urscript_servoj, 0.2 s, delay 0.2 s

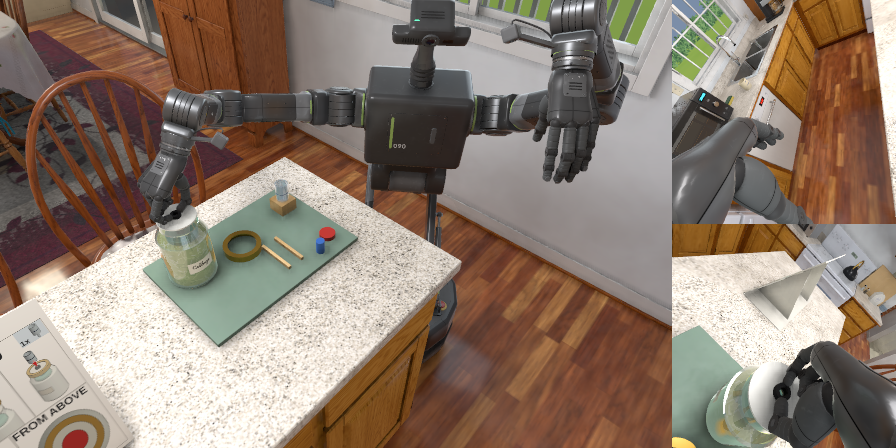R joints 118 64 -81 73 -109 86 -150, 569 -510 182, 1 -1 -100, 91 -41 1, 8, tips 18 31 106, 18 62 108, 7 45 63, -10 43 56, -22 42 51. L joints 135 27 -73 63 -98 105 -145, 542 188 378, 0 0 -100, -100 0 0, 96, tips 15 12 123, 21 -106 124, 4 -106 125, -13 -107 122, -28 -104 102. Torso joints 205. Base. Camera 1244 -86 832, -73 -9 -68, -12 99 0
servoj([2.0577, 1.1101, -1.4181, 1.2788, -1.9093, 1.5094, -2.6145]) # right
rq_move(234) # right
set_thumb([0.018, 0.031, 0.106]) # right
set_index([0.018, 0.062, 0.108]) # right
set_middle([0.007, 0.045, 0.063]) # right
set_ring([-0.010, 0.043, 0.056]) # right
set_little([-0.022, 0.042, 0.051]) # right
servoj([2.3557, 0.4758, -1.2741, 1.1039, -1.7032, 1.8413, -2.5298]) # left
rq_move(0) # left
set_thumb([0.015, 0.012, 0.123]) # left
set_index([0.021, -0.106, 0.124]) # left
set_middle([0.004, -0.106, 0.125]) # left
set_ring([-0.013, -0.107, 0.122]) # left
set_little([-0.028, -0.104, 0.102]) # left
set_torso([0.205])
set_base([0.000, 0.000, 0.0000])

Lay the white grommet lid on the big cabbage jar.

servoj([2.0556, 1.1092, -1.4170, 1.2721, -1.9036, 1.5044, -2.6261]) # right
rq_move(235) # right
set_thumb([0.018, 0.030, 0.107]) # right
servoj([2.3556, 0.4744, -1.2744, 1.1022, -1.7036, 1.8410, -2.5303]) # left
set_base([0.000, 0.000, 0.0003])
